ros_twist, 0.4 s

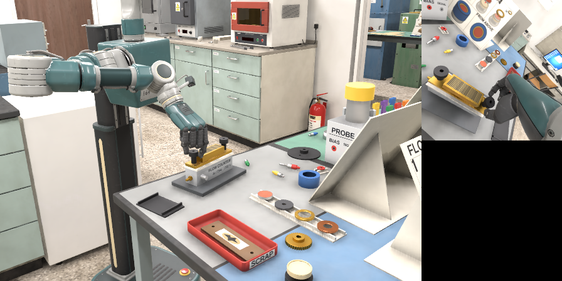R 439 -198 111, 0 0 -100, 99 -11 0, 19, tips 11 23 125, 18 68 126, 7 45 69, -10 41 63, -21 40 56. Base. Camera 1084 -1032 524, -54 77 -34, 82 57 -2

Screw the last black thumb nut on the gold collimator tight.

twist: {linear: {x: 0.000, y: 0.000, z: 0.000}, angular: {x: 0.00, y: 0.00, z: 0.00}}
gripper: {position: 0.002}
thumb: {thumb_x: -0.013, thumb_y: 0.026, thumb_z: -0.002}
index: {index_x: 0.015, index_y: -0.029, index_z: -0.004}
middle: {middle_x: 0.000, middle_y: 0.000, middle_z: 0.000}
ring: {ring_x: 0.000, ring_y: 0.000, ring_z: 0.000}
little: {little_x: 0.000, little_y: 0.000, little_z: 0.000}
cmd_vel: {linear: {x: 0.000, y: 0.000}, angular: {z: 0.000}}
